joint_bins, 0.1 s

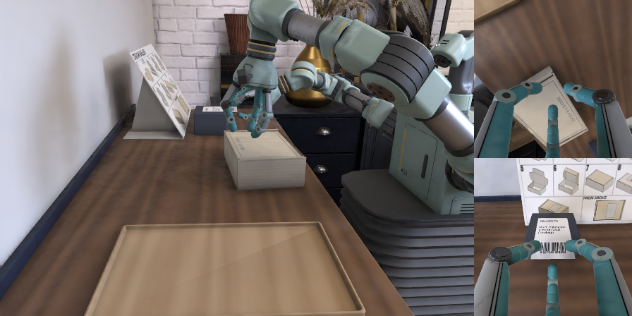R joints 120 76 -96 128 -147 80 -22, 540 -380 86, 90 -5 -43, -26 -85 -45, 44, tips 0 -30 146, 26 15 147, -26 15 147. L joints 131 14 -105 63 -103 122 10, 555 94 142, 17 2 -99, 98 8 17, 41, tips 0 29 147, 25 -14 147, -24 -14 147. Torso joints 95. Base. Camera 641 926 370, -7 -94 -34, -100 7 1

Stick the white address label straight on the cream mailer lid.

127 127 128 127 128 127 128 80 128 128 128 128 128 128 128 128 128 128 128 128 128 128 128 128 74 128 128 128 128 128 128 128 128 128 128 128 128 128
